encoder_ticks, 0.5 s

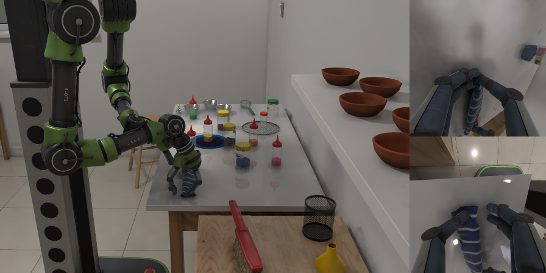R joints -32 -18 118 -13 -74 -152, 333 -78 23, -19 -2 -98, -98 -8 19, 31, tips 0 -24 146, 12 23 147, -12 23 147. L joints -64 -37 116 -77 -67 -85, 321 116 31, 56 4 -83, 83 7 56, 0, tips 0 6 143, 12 -5 145, -12 -7 145. Torso joints 618. Base. Camera 507 -1347 728, -7 93 -37, 100 7 -1
1685,1846,3393,1898,1202,314,31,0,-24,146,12,23,147,-12,23,147,1319,1625,3373,1171,1288,1084,0,0,6,143,12,-5,145,-12,-7,145,618,0,0,2048

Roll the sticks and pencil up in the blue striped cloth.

1686,1846,3391,1898,1202,313,31,0,-25,146,12,23,147,-12,24,147,1316,1629,3359,1168,1288,1094,0,0,3,142,12,-5,144,-12,-3,144,618,0,0,2048
